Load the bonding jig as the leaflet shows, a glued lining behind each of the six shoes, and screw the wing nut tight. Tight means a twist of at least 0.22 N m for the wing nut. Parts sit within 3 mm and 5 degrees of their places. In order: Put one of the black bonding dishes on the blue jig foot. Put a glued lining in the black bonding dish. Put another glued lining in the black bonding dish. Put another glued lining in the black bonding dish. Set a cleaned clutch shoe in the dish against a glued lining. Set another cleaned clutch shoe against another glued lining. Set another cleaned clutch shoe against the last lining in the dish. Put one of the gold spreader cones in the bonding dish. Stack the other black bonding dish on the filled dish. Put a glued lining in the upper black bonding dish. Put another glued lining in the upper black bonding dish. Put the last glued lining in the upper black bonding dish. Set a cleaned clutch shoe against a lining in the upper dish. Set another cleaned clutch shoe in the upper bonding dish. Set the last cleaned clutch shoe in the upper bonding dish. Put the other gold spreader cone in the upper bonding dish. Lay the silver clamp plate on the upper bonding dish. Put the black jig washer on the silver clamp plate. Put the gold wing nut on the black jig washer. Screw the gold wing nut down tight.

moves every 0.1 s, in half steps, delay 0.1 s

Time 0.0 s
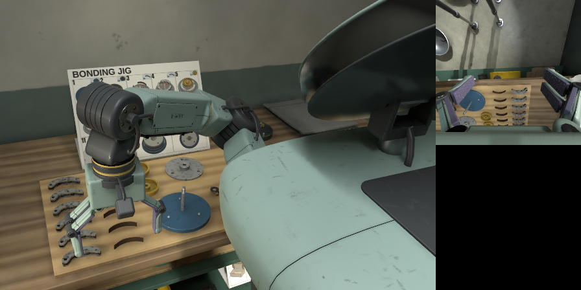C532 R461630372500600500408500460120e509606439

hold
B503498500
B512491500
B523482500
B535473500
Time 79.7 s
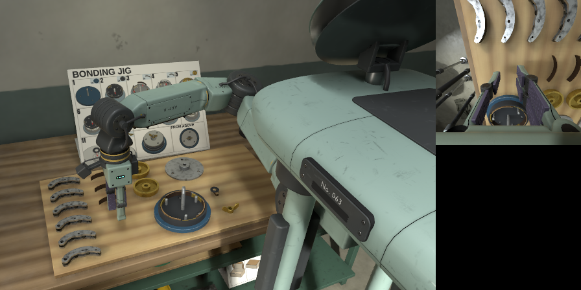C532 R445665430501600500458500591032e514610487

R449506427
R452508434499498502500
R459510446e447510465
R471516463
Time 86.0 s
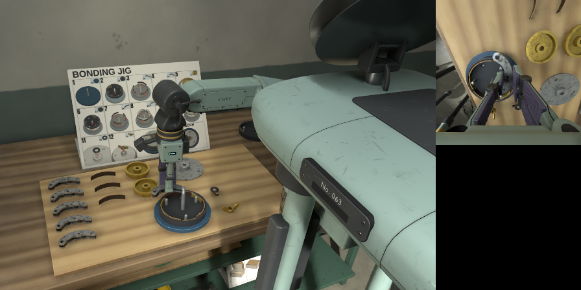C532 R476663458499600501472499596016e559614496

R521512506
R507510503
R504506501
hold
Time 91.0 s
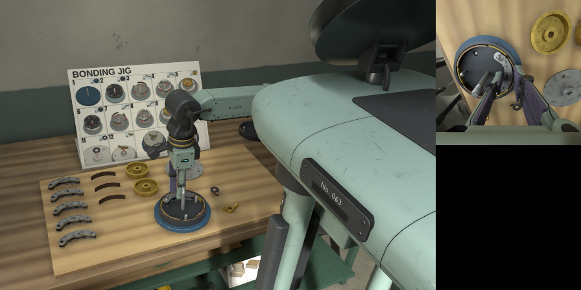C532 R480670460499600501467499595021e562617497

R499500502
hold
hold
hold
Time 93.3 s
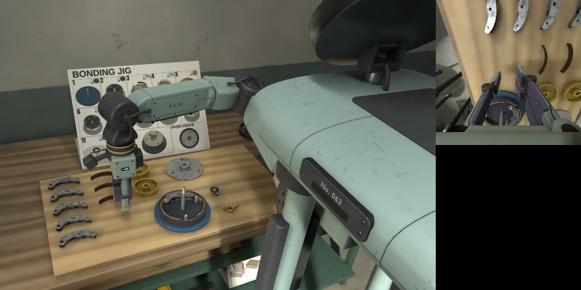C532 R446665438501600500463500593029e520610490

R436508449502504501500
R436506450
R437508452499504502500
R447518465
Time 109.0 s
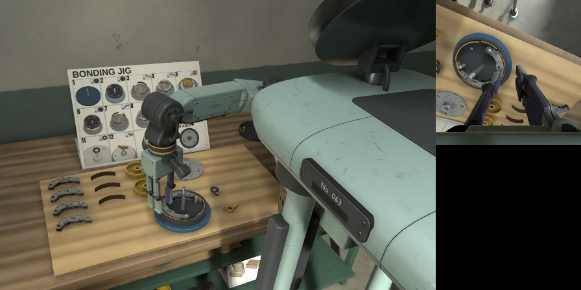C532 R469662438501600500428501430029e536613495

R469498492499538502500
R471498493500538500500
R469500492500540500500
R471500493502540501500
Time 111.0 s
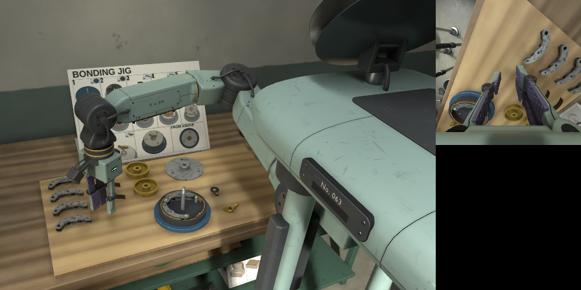C532 R437664433501600501417500556029e511603484

R464506505499540502500
R466508506499538502500
R466508504502538501500
R464508503502538501500
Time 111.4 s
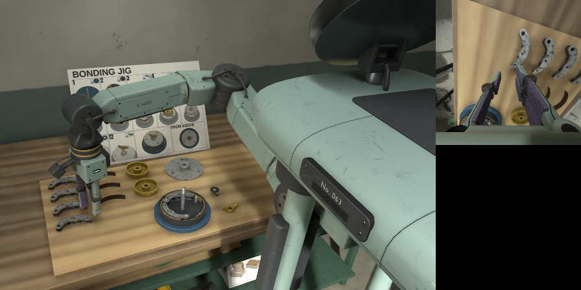C532 R428666435501600500439500579029e505603480

R463506503500538500500
R464510505499538502500
R470518501501526503500
R473528498502516501500
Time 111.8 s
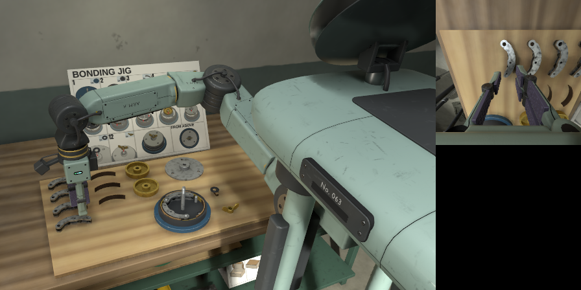C532 R422667435501600500460500591029e501603478

R482530495500506500500
R494526500
R500518500
R500514500
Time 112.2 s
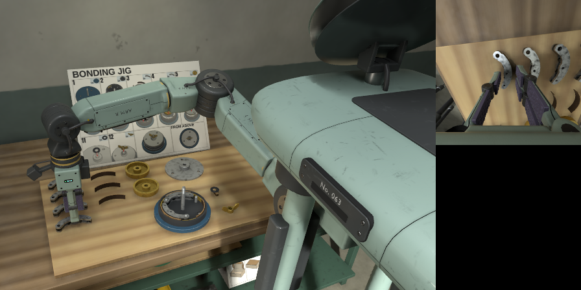C532 R418673435501600500466500594029e498606476

R500512500
R500510500
hold
hold
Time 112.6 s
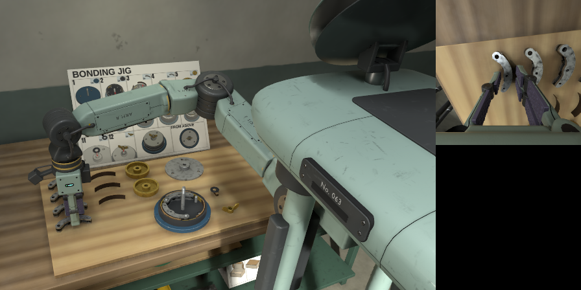C532 R418676435500600500466500594029e498607477

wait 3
R501500498500500500493
R499500497500500500471
R499500497
hold
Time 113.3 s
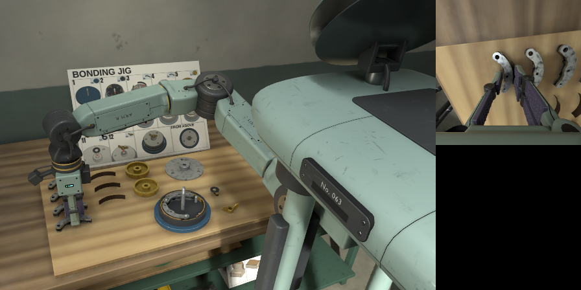C532 R418675435500600500466500594017e497607476

hold
hold
hold
hold
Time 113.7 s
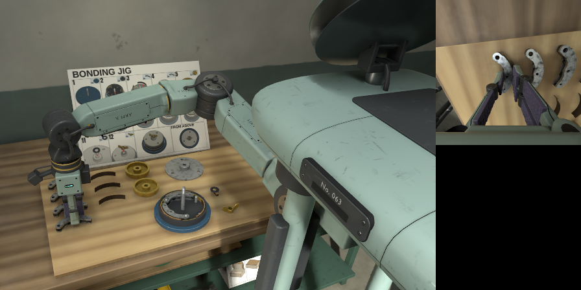C532 R418675434500600500466500594017e497607476

hold
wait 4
R500498500
R500492500
R500484500
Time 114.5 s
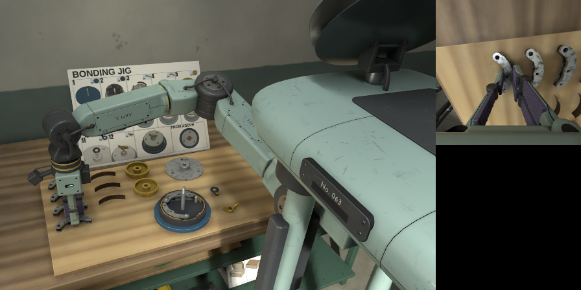C532 R418675434501600500466500594016e497607476

R500476500
R504470501500504500500
R512462502500510500500
R528452504500522500500e525482512
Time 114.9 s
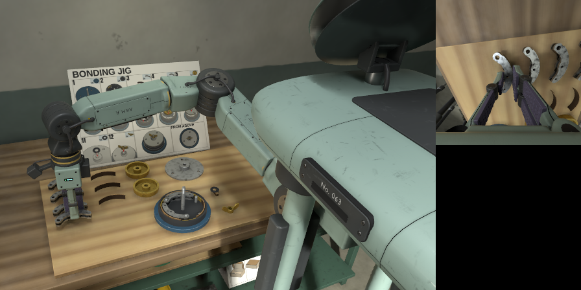C532 R419669435500600500469500595016e499604476

R542446508500532500500e536492523
R550450511500538500500
R550464509500538500500e540498524
R551474507498540499500e539510526
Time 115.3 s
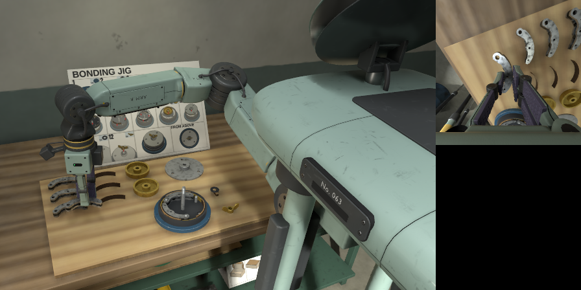C532 R428659436499600501493499600016e507601481

R551484507498540499500
R550488509499540497500
R548488508501540498500
R548488508501540498500e540494518
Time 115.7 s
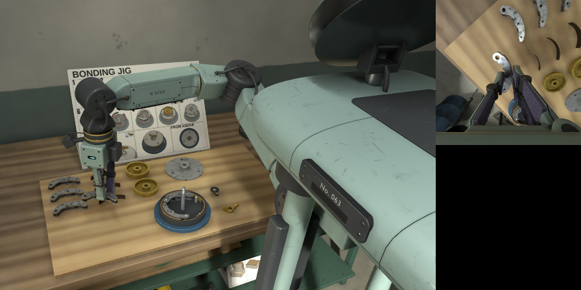C532 R439657438500600500522500597016e516600485

R548486510500540500500e538516523
R548488510500538500500
R548488508498538499500
R549486506498540499500
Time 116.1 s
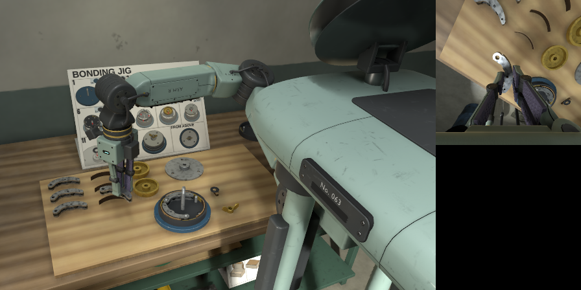C532 R449654440500600500548500588016e525600488

R549486506500540500500
R548490508501538498500e541496510
R548492508501538498500e535520516
R547496507499538497500
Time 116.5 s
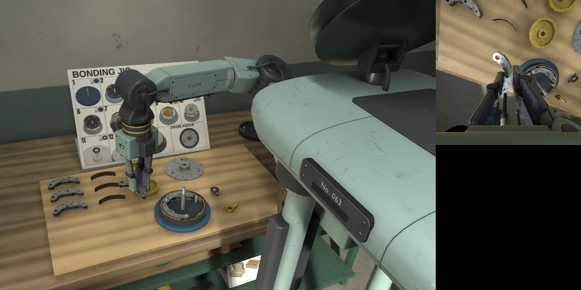C532 R459652441500600500571500570016e534600491

R547496507498540499500
R547496507500540500500e550490504
R547498507500540500500
R545500507501538498500
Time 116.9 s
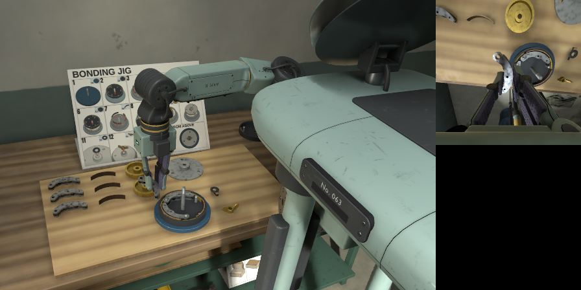C532 R468651443499600500588500547016e544599492

R547498505501538498500e546504503
R548498508500538500500e544522508
R548498508498538499500
R547498507498540499500
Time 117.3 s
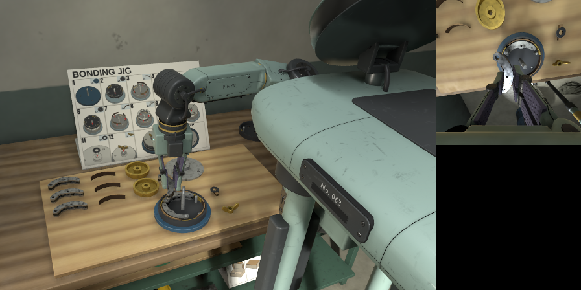C532 R477651444499600500597501524016e552600492

R547496505501540498500e555490491
R550502509501540498500
R550510509500538500500
R548520508500536500500
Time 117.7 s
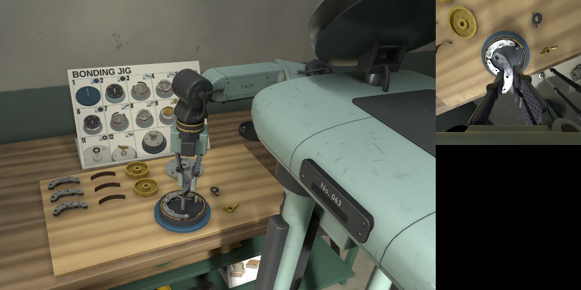C532 R489652446500600500600500492016e567599490

R541528505500530500500
R525548503498518499500
R508562501
R500552500
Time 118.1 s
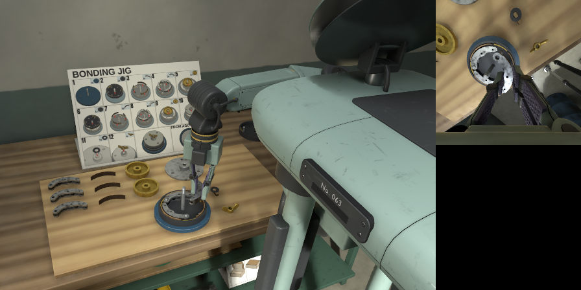C532 R494661447500600499597500478016e574601490

R500528500
R500510500
R500506500e496506505
hold
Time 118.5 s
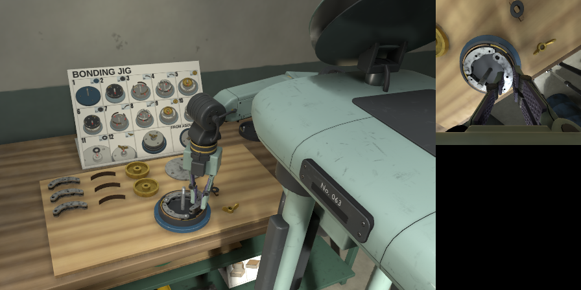C532 R494665447500600500598500478016e574602490

hold
hold
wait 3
R502500501503500499500
hold
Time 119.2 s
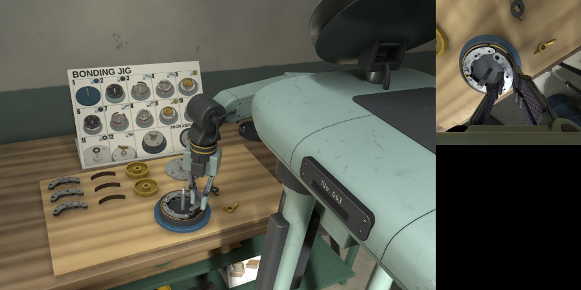C532 R494666447500600500598500478016e573603491

R502502501
R500504500
R500506500
R500504500
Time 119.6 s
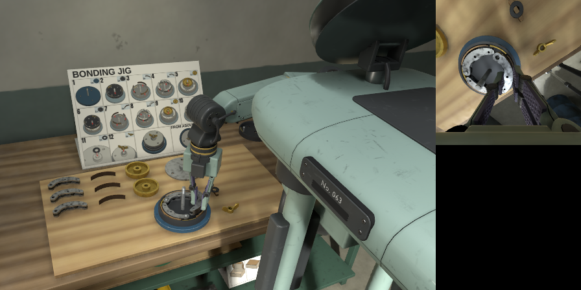C532 R495666447500600501598500478016e573603491

R502504501
hold
R500502500
R500500500
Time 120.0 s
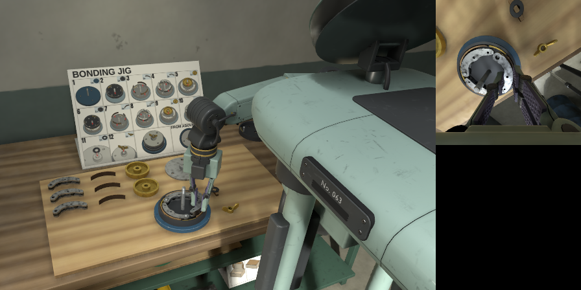C532 R495667447500600501598500478016e573603491

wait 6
R500500500
R498502499
R498504499498498499500
R500504500
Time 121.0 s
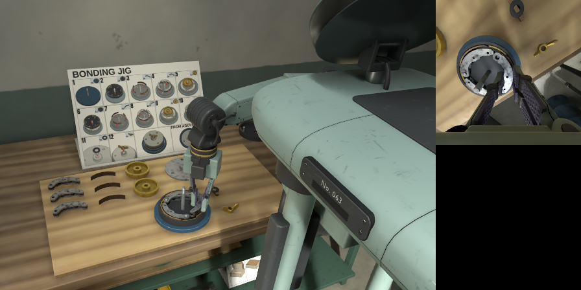C532 R494668447500600501598500478016e573603491

R502504501500498500500
R502506501
R500504500500498500500
R500502500500496500500
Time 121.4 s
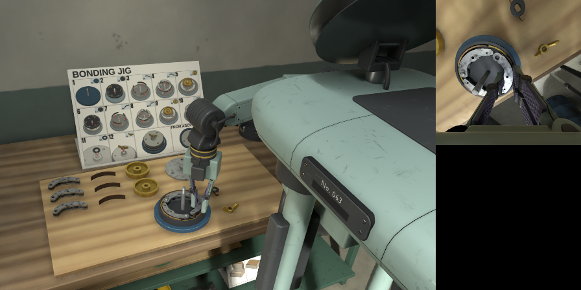C532 R495669447501600500598499479016e573604491

R500502500
hold
hold
hold
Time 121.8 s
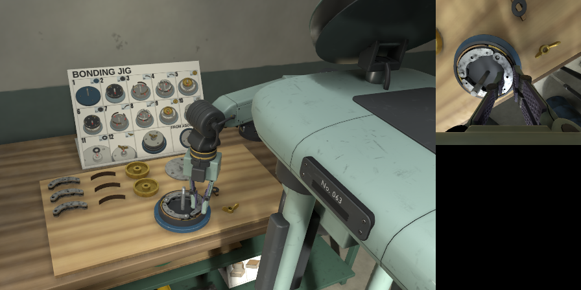C532 R495669447501600500598499481016e573604491

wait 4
R502500501500500500515
R502500501500500500505
hold
hold
R500500500500500500504
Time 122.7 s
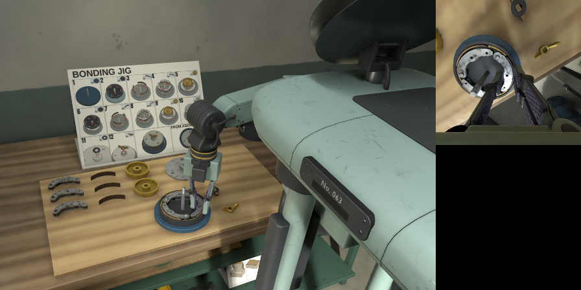C532 R495669447501600500598499481022e573604491

hold
R500498500
hold
hold
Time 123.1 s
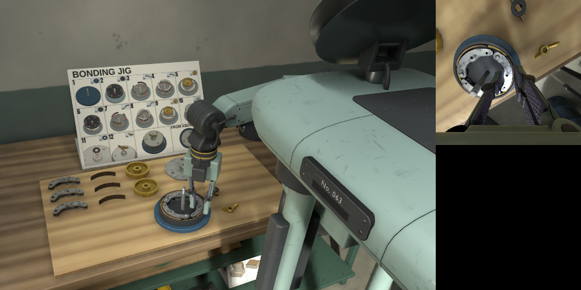C532 R495669447501600500598499481025e573604491

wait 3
R500498500
R500494500
R500486500
R500480500
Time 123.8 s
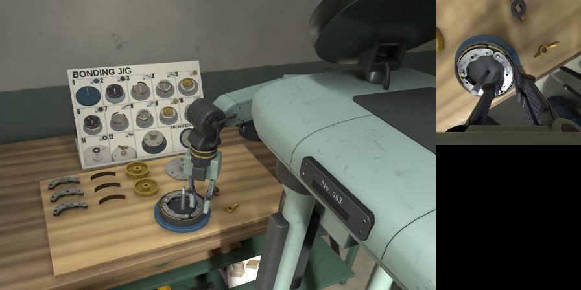C532 R495668447501600500598499481025e574604491

R499468502
R499460502500500500504
R500448500e502488494
R495444502500498500514
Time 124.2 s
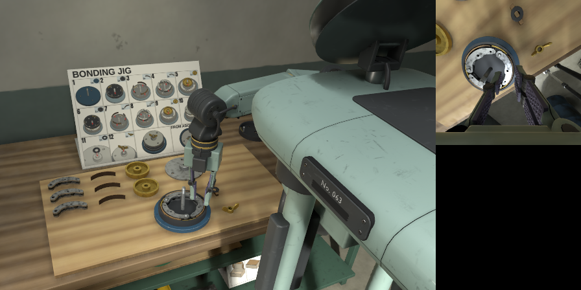C532 R495660448501600501598500481029e575601490

R475458516500494500500
R452478531500490500518
R437492540498488499500
R432496542500488500523
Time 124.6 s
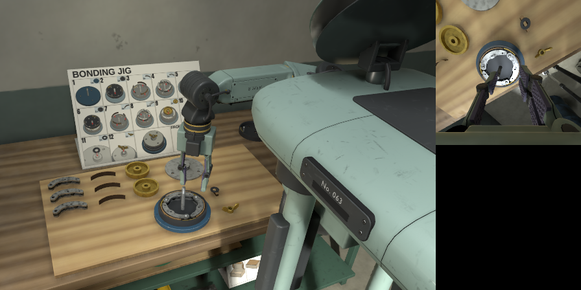C532 R487654453501600500599499487050e568600491

R433502541502488501500
R433510541502486501518e444516513
R435522541500484500500
R435532541500482500517
